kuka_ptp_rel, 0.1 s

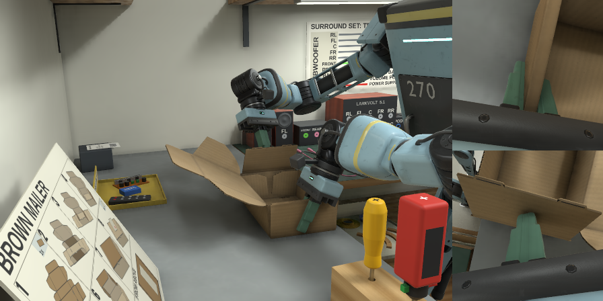R joints 56 50 -37 106 -89 88 -75, 436 -222 952, -7 54 -84, 90 39 17, 0. L joints 76 18 -90 104 35 -86 86, 444 14 843, 42 -2 -91, -4 -100 1, 9. Torso joints 478. Base. Camera 819 807 1230, -25 -94 -24, -96 26 -3

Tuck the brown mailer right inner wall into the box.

R: PTP_REL {A1 0.23, A2 -0.19, A3 -0.16, A4 -0.09, A5 0.04, A6 0.30, A7 -0.37}
R: GRIP(0.3)
L: GRIP(4.1)
